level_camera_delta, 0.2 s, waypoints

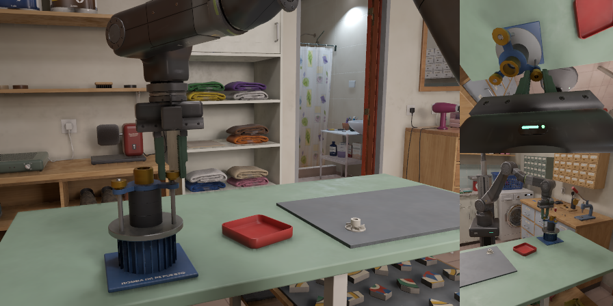R -103 136 661, 2 100 -2, 96 -2 28, 24. Camera 318, 0 16 99, 100 1 0

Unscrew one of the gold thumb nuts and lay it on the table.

R500498500500500500497
